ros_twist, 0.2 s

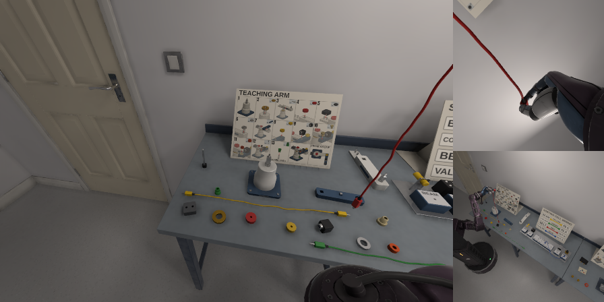R 201 -540 622, -14 -98 12, 99 -14 0, 3, tips 13 28 104, 14 48 105, 6 38 53, -9 36 47, -18 35 43. Base. Head -30 38. Camera 123 -46 506, 68 -40 -62, -51 -86 0

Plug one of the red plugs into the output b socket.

twist: {linear: {x: 0.000, y: 0.000, z: 0.000}, angular: {x: 0.00, y: 0.00, z: 0.00}}
gripper: {position: 0.000}
thumb: {thumb_x: 0.000, thumb_y: 0.000, thumb_z: 0.000}
index: {index_x: 0.000, index_y: 0.000, index_z: 0.000}
middle: {middle_x: 0.000, middle_y: 0.000, middle_z: 0.000}
ring: {ring_x: 0.000, ring_y: 0.000, ring_z: 0.000}
little: {little_x: 0.000, little_y: 0.000, little_z: 0.000}
cmd_vel: {linear: {x: 0.000, y: 0.000}, angular: {z: 0.00}}
head: {pan: 0.00, tilt: 0.00}
